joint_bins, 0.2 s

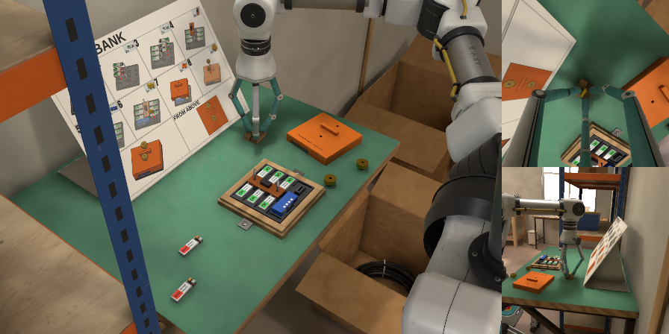R joints 128 62 -115 89 -78 89 23, 580 -360 875, 0 0 -100, -100 -2 0, 19, tips 0 -17 200, 14 8 200, -14 8 200. Torso joints 202. Camera 94 429 1582, 40 -63 -66, -85 -53 -1

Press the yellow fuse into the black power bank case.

127 128 128 127 129 128 127 27 128 129 128 127 127 128 129 127 128 128
